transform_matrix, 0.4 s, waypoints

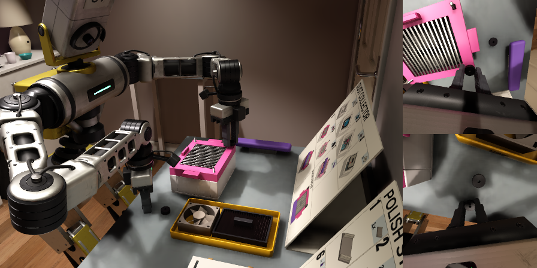R 285 -121 814, 0 0 -100, 50 -86 0, 22. L 437 130 900, 0 0 -100, 43 90 0, 23. Base. Camera 710 -734 1351, -35 83 -43, 93 36 -6
right matrix: 0.863 0.505 0.002 0.285 0.505 -0.863 0.002 -0.121 0.003 -0.001 -1.000 0.814; gripper: 0.022
left matrix: -0.901 0.435 0.003 0.437 0.435 0.901 -0.001 0.130 -0.003 0.000 -1.000 0.900; gripper: 0.023
base: 0.000 0.000 0.000

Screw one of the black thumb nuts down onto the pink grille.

right matrix: 0.863 0.505 0.002 0.285 0.505 -0.863 0.003 -0.121 0.003 -0.001 -1.000 0.814; gripper: 0.018
left matrix: -0.867 0.498 0.003 0.437 0.498 0.867 -0.002 0.130 -0.003 0.000 -1.000 0.900; gripper: 0.019
